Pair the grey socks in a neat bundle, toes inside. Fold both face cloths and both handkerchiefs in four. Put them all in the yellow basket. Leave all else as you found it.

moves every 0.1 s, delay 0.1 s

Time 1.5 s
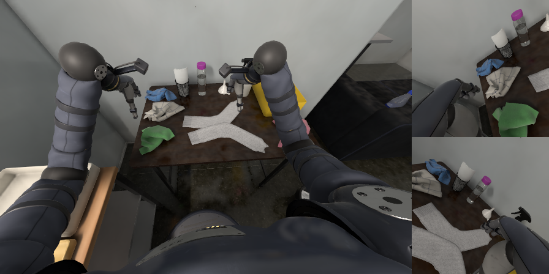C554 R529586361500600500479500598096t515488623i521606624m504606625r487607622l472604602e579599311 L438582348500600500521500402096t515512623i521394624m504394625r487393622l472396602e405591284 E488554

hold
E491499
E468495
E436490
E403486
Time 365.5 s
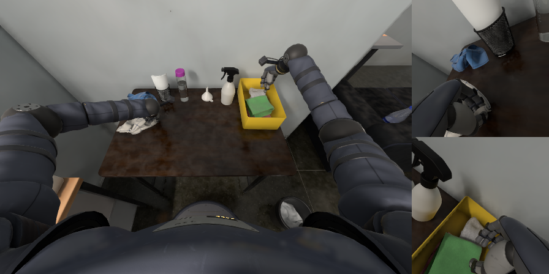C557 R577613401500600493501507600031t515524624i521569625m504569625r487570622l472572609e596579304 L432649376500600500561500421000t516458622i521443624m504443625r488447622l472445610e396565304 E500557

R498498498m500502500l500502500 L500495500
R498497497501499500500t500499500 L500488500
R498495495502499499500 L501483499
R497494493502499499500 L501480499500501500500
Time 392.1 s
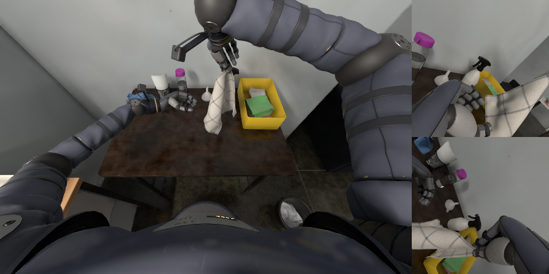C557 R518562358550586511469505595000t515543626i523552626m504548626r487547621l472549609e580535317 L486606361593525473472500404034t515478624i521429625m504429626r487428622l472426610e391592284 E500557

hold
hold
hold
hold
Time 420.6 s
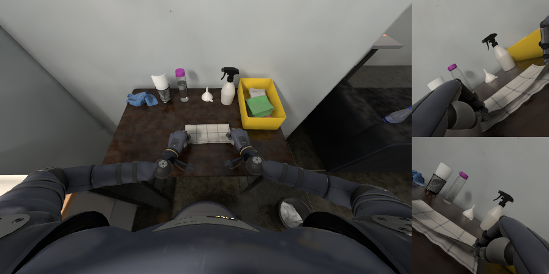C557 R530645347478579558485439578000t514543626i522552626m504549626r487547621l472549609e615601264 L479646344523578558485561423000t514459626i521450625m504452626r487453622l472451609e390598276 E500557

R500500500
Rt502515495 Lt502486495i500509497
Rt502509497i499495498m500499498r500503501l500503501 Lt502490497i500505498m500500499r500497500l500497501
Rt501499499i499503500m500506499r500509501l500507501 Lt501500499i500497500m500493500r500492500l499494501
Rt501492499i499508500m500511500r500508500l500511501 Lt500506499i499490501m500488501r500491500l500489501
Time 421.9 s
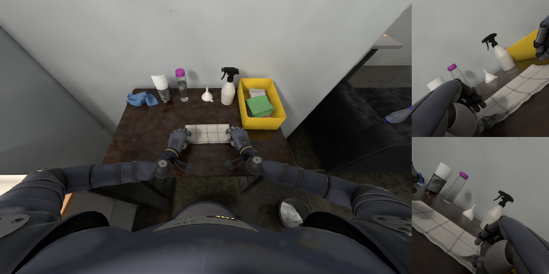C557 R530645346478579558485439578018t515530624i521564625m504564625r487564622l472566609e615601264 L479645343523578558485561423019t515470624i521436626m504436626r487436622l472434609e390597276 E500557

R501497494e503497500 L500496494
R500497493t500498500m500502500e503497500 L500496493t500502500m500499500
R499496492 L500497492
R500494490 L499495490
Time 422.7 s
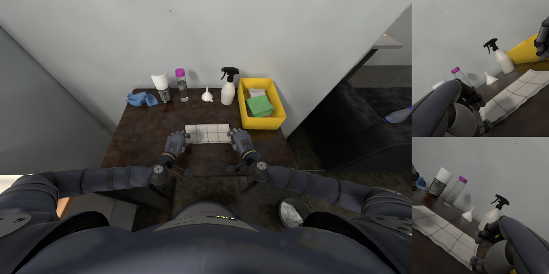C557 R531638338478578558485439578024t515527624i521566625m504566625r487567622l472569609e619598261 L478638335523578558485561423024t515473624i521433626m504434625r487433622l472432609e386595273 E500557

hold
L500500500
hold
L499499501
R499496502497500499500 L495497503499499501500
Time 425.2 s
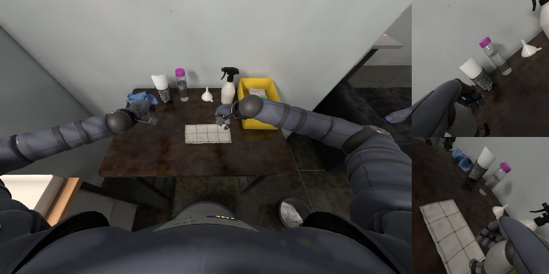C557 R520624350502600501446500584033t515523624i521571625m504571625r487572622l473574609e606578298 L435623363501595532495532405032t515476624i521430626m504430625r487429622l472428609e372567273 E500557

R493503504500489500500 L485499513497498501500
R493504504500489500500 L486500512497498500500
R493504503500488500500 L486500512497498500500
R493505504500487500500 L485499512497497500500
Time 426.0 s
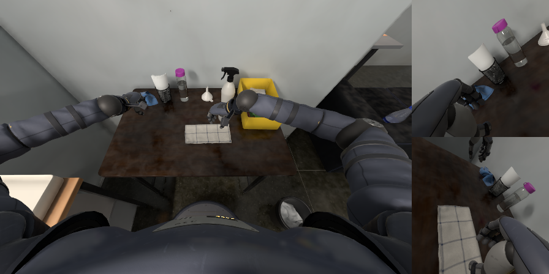C557 R513629353501600502418500557039t514520624i521574625m504574625r487575622l473577609e602576302 L422623374499597523501523403032t515476624i521430626m504430625r487429622l472428609e373563277 E500557

R493509503500484500500t500496500i500503500m500503500r500503500l500504500 L488500511498498500500
R492510503500483500500i500502500m500503500r500503500 L489500511498498500500
R492511503500483501500 L490500510498498500500
R492513502499482501500i500501500 L490499510499498500500
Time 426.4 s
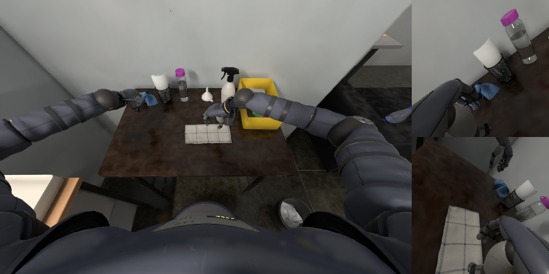C557 R509633355501600502406500535046t515516624i521577625m504578625r487578622l473580609e598577304 L417623378499598520504520402032t515476624i521430626m504430625r487429622l472428609e374563279 E500557

R492513503499482500500 L490499510499498500500
R492513502499483500500 L492500509499498500500
R493513501500484500500 L494500508499498500500
R495511501500486500500 L495500506
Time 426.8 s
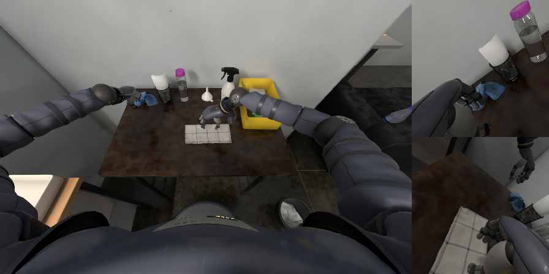C557 R506639356500600500400500509047t515516624i521578625m504578625r487579622l473581609e590580307 L413623382498598518507518402032t515476624i521430626m504430625r487429622l472428609e376563282 E500557

R496508501500490500500 L496499504500499500500
R497504500500495500500
hold
R501500500
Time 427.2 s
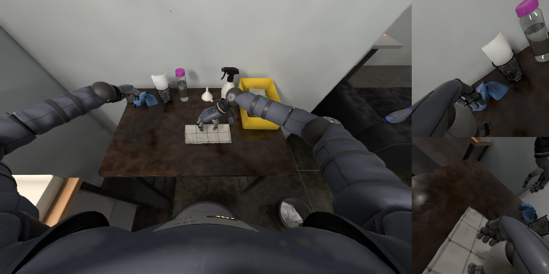C557 R504642356500600500400500497047t515516624i521578625m504578625r487579622l473581609e586582308 L411623384498598517508517402032t515476624i521430626m504430625r487429622l472428609e376563282 E500557

R501500500
hold
hold
R500503500 L500500500
R500505500500499500500
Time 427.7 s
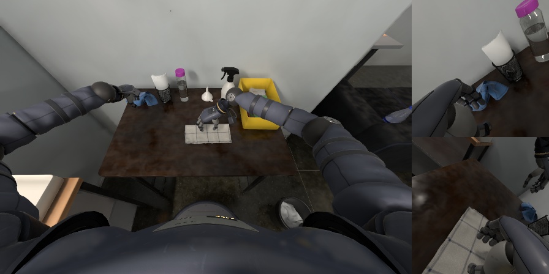C557 R504642356500600500400500497047t515516624i521578625m504578625r487579622l473581609e586582308 L411623384498598517508518402032t515476624i521430626m504430625r487429622l472428609e376563282 E500557

R499506500500498500500
R499506500500498500500
R499506500
R499505500500499500500
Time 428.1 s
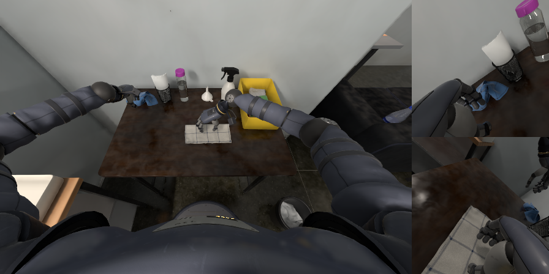C557 R504645356500600500400500494047t515516624i521578625m504578625r487579622l473581609e585583308 L411623384498598517508517402032t515476624i521430626m504430625r487429622l472428609e376563282 E500557

R500503500
R500501500
hold
hold
R500502500
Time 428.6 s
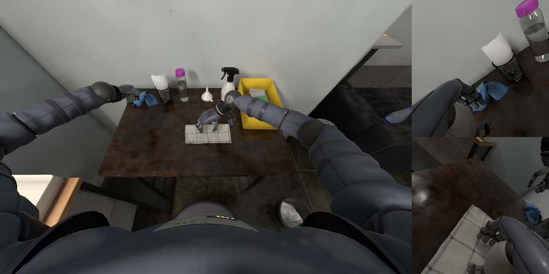C557 R504646356500600500400500494047t515516624i521578625m504578625r487579622l473581609e584584308 L411623384498598517508518402032t515476624i521430626m504430625r487429622l472428609e376563282 E500557

R500505500
R500506500
R500507500
R500507500
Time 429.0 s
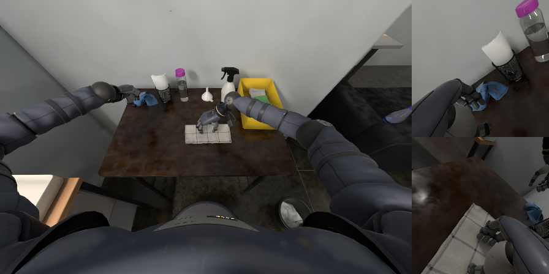C557 R504649356500600500400500494047t515516624i521578625m504578625r487579622l473581609e583585307 L411623384498598517508518402032t515476624i521430626m504430625r487429622l472428609e376563282 E500557

R501506499
Ri500501500
R501505500499500499500
hold
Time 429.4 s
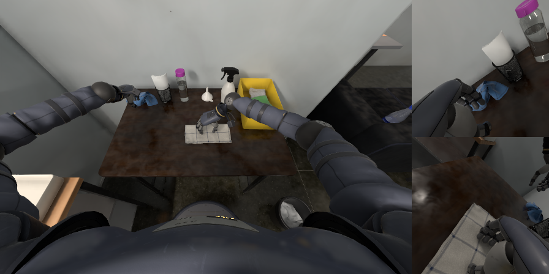C557 R504649357500600500400500494047t515515624i521578625m504578625r487579622l473581609e583585308 L411622384498598518508518402032t515476624i521430626m504430625r487429622l472428609e376563282 E500557

R501504500i500501500
Rt501500500
Rt501500501
Ri500502501m500501501
hold
Ri500501500
Rm500501500
Rt500503500i500498500m500499500r500493500l500493500
R501504499t500510498i500494499m500497499
Rt501515497i500491499m500496499
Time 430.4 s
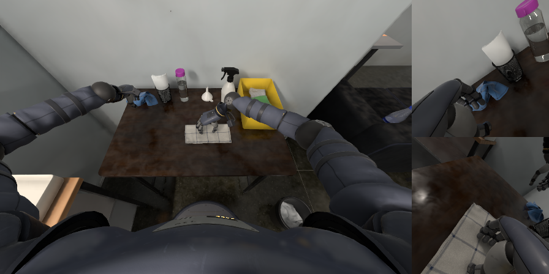C557 R504649357500600500400500494047t515516625i521578626m504578625r487575622l473577609e583585308 L411622384498598518508518402032t515476624i521430626m504430625r487429622l472428609e376563282 E500557

Rt501516497i500491499m500495499r500497500l500498500
Rt501512498i500492499m500495500r500498500l500498500
R501503500t500507499i500493499m500495500r500496500l500496500
Rt500506499i500493499m500495500r500495500l500495500
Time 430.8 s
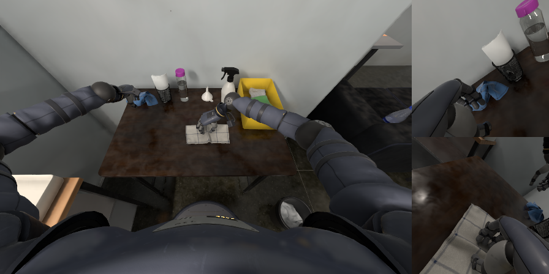C557 R503649356500600500400500494022t516533622i521569624m504572624r487571622l472573609e583585308 L411622384498598517508518402032t515476624i521430626m504430625r487429622l472428609e376563282 E500557

R501504500m500496500r500495500l500495500
Rt500504499i500495500m500496500r500496500l500496500
Rt500504499m500497500r500497500l500497500
Ri500496500r500497500l500497500
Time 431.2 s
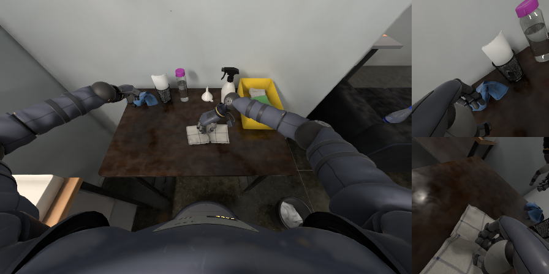C557 R503649356499600500400499494011t516538621i521562624m504566624r487565622l472567609e583585308 L411622384498598518508518402032t515476624i521430626m504430625r487429622l472428609e376563282 E500557

R502504500t500503499m500497500r500497500l500497500
Rt500503500i500497500l500497500
Rr500498500
R502505500t500503500i500496499m500498500r500498500l500498500
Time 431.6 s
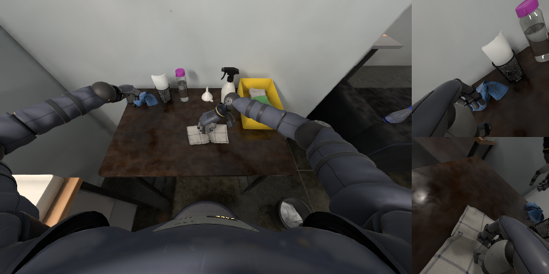C557 R503649357499600500400499494005t516542621i521560624m504563624r487561622l472563609e583585308 L411622384498598518508518402032t515476624i521430626m504430625r487429622l472428609e376563282 E500557

Rt501503499m500498500r500498500l500498500
Rt501504499i499495499m500497500r500498500l500498500
Rr500498500
Rl500499500
R502504500t501504499r500498500l500499500
Rt501505499i500495499m500498500l500498500
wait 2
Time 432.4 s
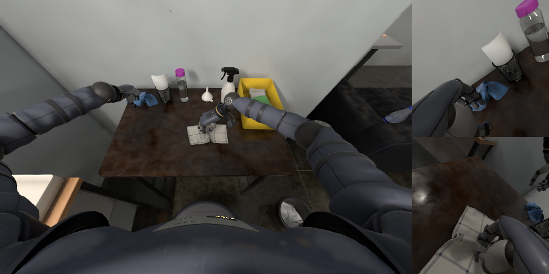C557 R503649357499600500400499494001t515542621i521558624m504559624r487557622l472559609e583585308 L411622384498598517508518402032t515476624i521430626m504430625r487429622l472428609e376563282 E500557

Rt501506498i500494498m500497499r500499500l500499500
hold
R502503499r500499500
R502500499
R502495500
R501490500r500499500l501499500
R500486500
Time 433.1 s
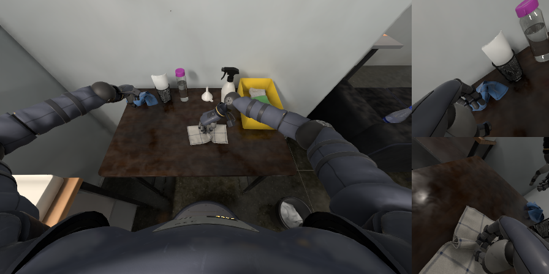C557 R504647356500600500400500494000t515543621i521557624m504559624r487556622l472558609e584584308 L411623384498598517508517402032t515476624i521430626m504430625r487429622l472428609e376563282 E500557

R500485500
R501484500
R501484500
R501484500500499500500
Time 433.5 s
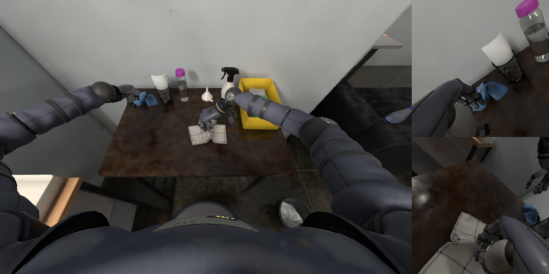C557 R504642356500600500400500494000t515543621i521557624m504559624r487555622l473557609e585582308 L411622384498598517508518402032t515476624i521430626m504430625r487429622l472428609e376563282 E500557

R500486500
R500488500500500499500
R500491500
R500494500
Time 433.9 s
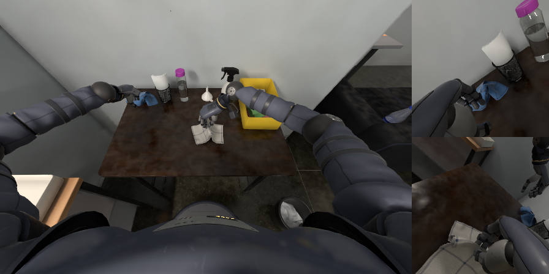C557 R504635356501600500400501493000t515543621i521557624m504559624r487555622l473557609e586580309 L411623384498598517508518402032t515476624i521430626m504430625r487429622l472428609e376563282 E500557

hold
hold
hold
hold
R500495499
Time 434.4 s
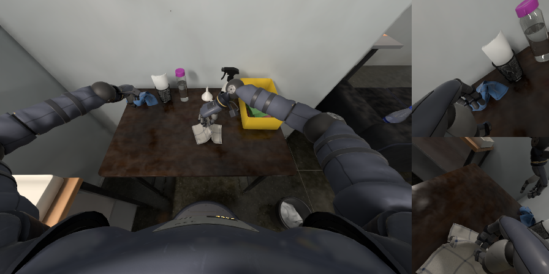C557 R504634356501600500400501493000t515543621i521557624m504559624r487555622l473557609e586579309 L411623384498598517508517402032t515476624i521430626m504430625r487429622l472428609e376563282 E500557

R500490499
R500485500
R500482500500500501500e504489503
R500479500
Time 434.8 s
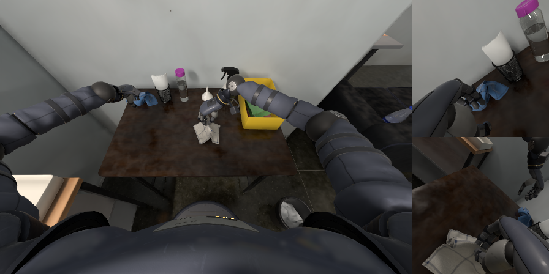C557 R504629356501600500400501493000t515543621i521557624m504559624r487555622l473557609e587577310 L411623384498598517508517402032t515476624i521430626m504430625r487429622l472428609e376563282 E500557

R501478500
R500477500
R500476500
R500478500
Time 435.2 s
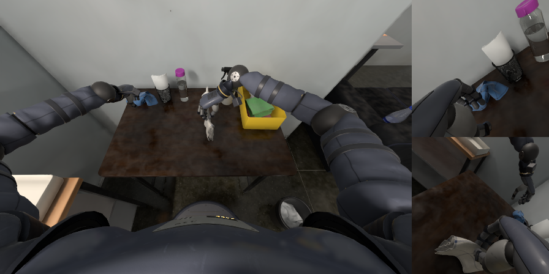C557 R504618356500600500400500493000t515543621i521557624m504559624r487555622l473557609e589571311 L411622384498598517508517402032t515476624i521430626m504430625r487429622l472428609e376563282 E500557

R500481500
R500485500
R500489500
R500493500
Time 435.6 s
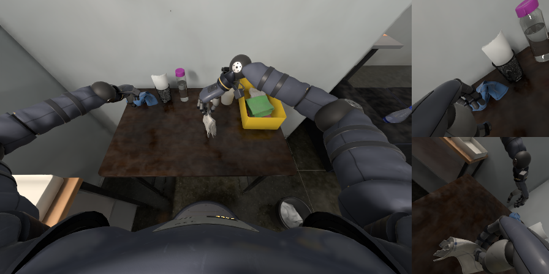C557 R504611356500600500400500493000t515543621i521557624m504559624r487555622l473557609e589569312 L411622384498598517508518402032t515476624i521430626m504430625r487429622l472428609e376563282 E500557

hold
hold
hold
hold
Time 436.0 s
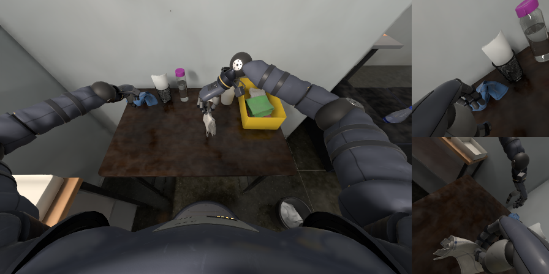C557 R504610356500600500400500493000t515543621i521557624m504559624r487555622l473557609e589568312 L411622384498598517508518402032t515476624i521430626m504430625r487429622l472428609e376563282 E500557

hold
hold
hold
hold
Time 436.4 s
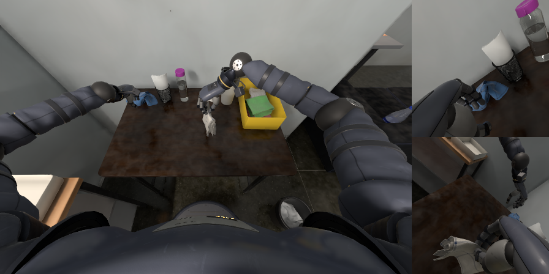C557 R504610356500600500400500493000t515543621i521557624m504559624r487555622l473557609e589568312 L411622384498598517508518402032t515476624i521430626m504430625r487429622l472428609e376563282 E500557

hold
hold
R503497501500503501500
R506493502500506501500
R509489502500509500500
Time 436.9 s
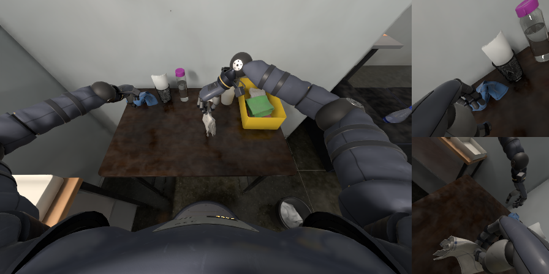C557 R504610356500600500400500495000t515543621i521557624m504559624r487555622l473557609e590568312 L411623384498598517508517402032t515476624i521430626m504430625r487429622l472428609e376563282 E500557

R511487503500512500500
R515486505500513500500
R516485505500514500500e518487493
R517485505500514500500
